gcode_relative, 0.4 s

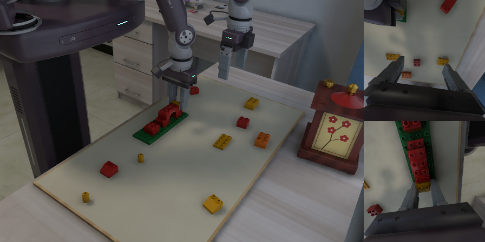R 297 149 54, 0 0 -100, -100 -1 0, 31. L 414 251 169, 0 0 -100, 0 100 0, 94. Base. Camera 791 -567 583, -46 69 -57, 81 58 5

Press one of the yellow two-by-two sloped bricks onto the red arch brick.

T1 G91 G1 X0.0 Y0.2 Z-5.1 A0.0 B0.0 C0.0 S21.1
